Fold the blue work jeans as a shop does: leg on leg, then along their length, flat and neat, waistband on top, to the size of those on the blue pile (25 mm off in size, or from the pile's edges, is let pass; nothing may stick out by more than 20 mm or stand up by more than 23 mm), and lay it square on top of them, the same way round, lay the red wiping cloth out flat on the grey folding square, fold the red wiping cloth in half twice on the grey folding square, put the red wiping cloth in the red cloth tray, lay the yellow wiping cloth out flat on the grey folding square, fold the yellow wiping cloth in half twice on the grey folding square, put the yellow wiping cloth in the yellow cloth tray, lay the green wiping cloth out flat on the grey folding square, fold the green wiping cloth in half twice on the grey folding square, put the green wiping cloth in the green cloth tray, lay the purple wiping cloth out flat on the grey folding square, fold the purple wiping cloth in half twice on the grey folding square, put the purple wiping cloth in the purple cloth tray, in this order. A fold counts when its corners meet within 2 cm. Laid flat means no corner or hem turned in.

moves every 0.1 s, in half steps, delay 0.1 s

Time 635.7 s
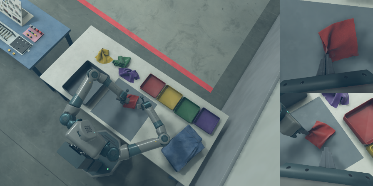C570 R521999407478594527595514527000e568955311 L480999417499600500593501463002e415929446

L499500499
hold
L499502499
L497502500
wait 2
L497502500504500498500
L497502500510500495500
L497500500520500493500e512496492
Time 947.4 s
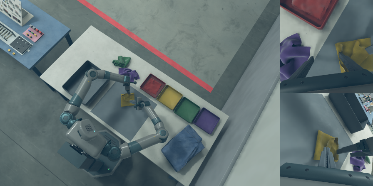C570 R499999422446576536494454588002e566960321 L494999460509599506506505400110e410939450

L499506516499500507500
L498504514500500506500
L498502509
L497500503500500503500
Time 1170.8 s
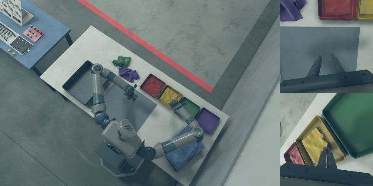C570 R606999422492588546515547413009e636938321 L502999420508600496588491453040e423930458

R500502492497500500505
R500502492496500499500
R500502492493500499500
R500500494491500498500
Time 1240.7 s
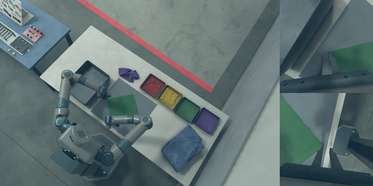C570 R451999356500600500447500415026e533947346 L434999426499600499599501513026e356947448

hold
hold
R500498497
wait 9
R501500499 L501498499501504499504
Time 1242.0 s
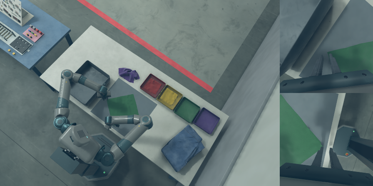C570 R452999356500600500447500415026e532946347 L434999426500600499599501513026e356945448

R503500500500500500504 L501498499501508499500
R504502501 L504500498501518499500
R506504503500498500500 L504502498500526500500
R507506504501498499500 L507504501500536500500
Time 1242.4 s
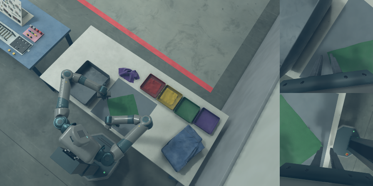C570 R452999356500600500447500415030e533946346 L434999426500600500600500509030e355945448

R509508505 L506506503500542500500
R510508507501498499500 L507506504501548499500
R510508507501498499500 L507506504501550499500
R510508507503496500503 L507508504500550497500
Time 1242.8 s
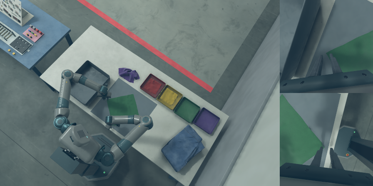C570 R453999357501600500447500415030e533947346 L435999427500600500599500489030e356946448

R510510507 L507508504499548499504
R510510507503498500496 L506510503499544499500e508502500
R510512507501498499497 L506510503500538500500
R509510505 L504510501501530499500
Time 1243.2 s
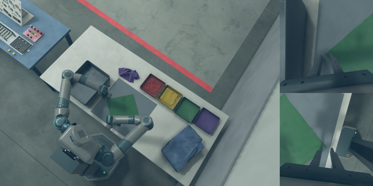C570 R455999358501600501449501414031e534947345 L436999428501600499593499463034e357947448

R506512503 L506512500501522499497
R504512501 L504512498
R501512501 L503512497
R501514501 L501512499
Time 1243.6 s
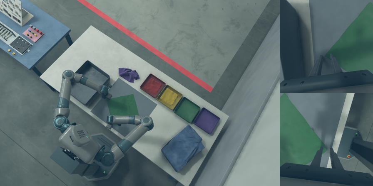C570 R456999359501600501449502414030e534948345 L437999428501600499587498450031e358947448

R500516500501500501503 L500514497
R499516499 L500516497
R499514499500500500493 L501514496500500500503
L501510496
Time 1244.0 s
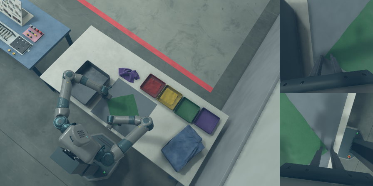C570 R456999360501600502449502414033e534950344 L437999428502600499586498450031e358948448

R500506500 L503506497500500500491
hold
R503504500500500500496 L503504497500500500497
R504504501 L504504496
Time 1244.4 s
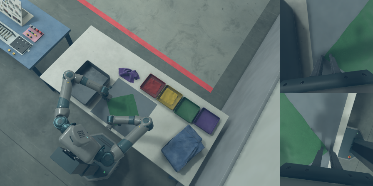C570 R456999360501600501449502414026e534951345 L437999428502600499586498450025e359949448

R504504501500500500497 L504504496500500500497
R506504503 L504504496
R504504501500500500497 L504504496500500500497
R503504503
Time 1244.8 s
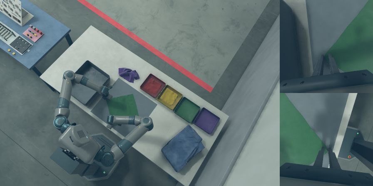C570 R456999360501600502450502414019e534951344 L438999428502600499586498450020e359949448

R501504501500500500497 L503504494501500501497
hold
L501504496
hold
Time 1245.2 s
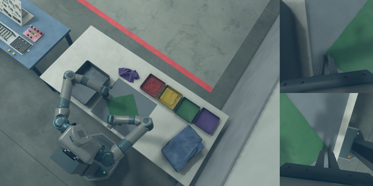C570 R456999361501600502450502414013e534950344 L439999427502600499586498449014e360950448

R501504499
hold
R501504499500500500505 L500504497500500500504
hold
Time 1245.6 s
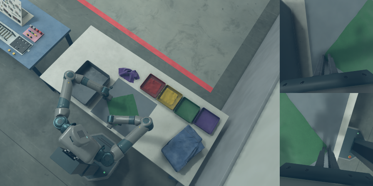C570 R456999361501600502450502414014e534950344 L439999427502600499586498449014e360950448

R501504499500500500497
L500504497500500500497
hold
hold
